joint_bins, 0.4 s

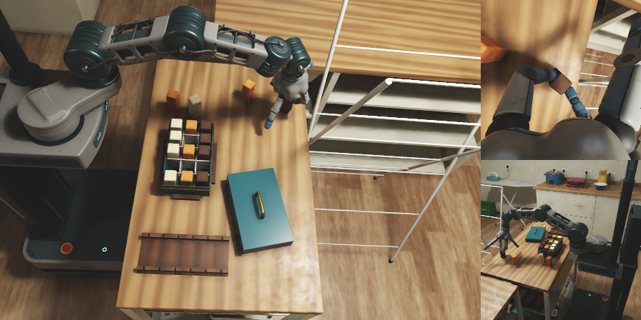R joints -44 49 60 49 -30 57 57, 745 182 76, 18 26 -95, 83 -56 0, 30, tips 0 -26 158, 126 0 136, 0 23 157, -127 0 135. Torso joints 594. Base. Camera 492 -594 1011, 9 49 -87, 100 0 10

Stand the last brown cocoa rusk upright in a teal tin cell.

136 121 116 130 115 138 135 24 128 128 128 128 128 128 128 128 128 128 128 128 128 128 128 128
